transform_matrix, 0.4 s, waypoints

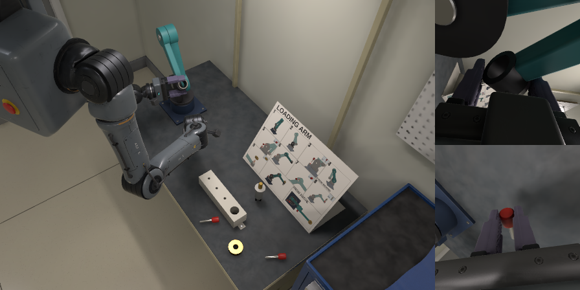R 400 -250 91, 34 22 -92, -80 -45 -40, 20. L 551 -120 221, 65 -76 1, -1 1 100, 64. Base. Camera -414 -753 1264, 56 27 -79, 44 -90 0
right matrix: 0.498 -0.799 0.336 0.400 -0.867 -0.447 0.221 -0.250 -0.027 -0.401 -0.916 0.091; gripper: 0.020
left matrix: 0.758 -0.008 0.652 0.551 0.652 0.008 -0.758 -0.120 0.000 1.000 0.011 0.221; gripper: 0.064
base: 0.000 0.000 0.000

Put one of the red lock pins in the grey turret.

right matrix: 0.498 -0.799 0.336 0.402 -0.867 -0.446 0.223 -0.252 -0.028 -0.402 -0.915 0.091; gripper: 0.000
left matrix: 0.760 -0.001 0.650 0.558 0.650 -0.001 -0.760 -0.126 0.001 1.000 0.000 0.219; gripper: 0.054
base: 0.000 0.000 0.001
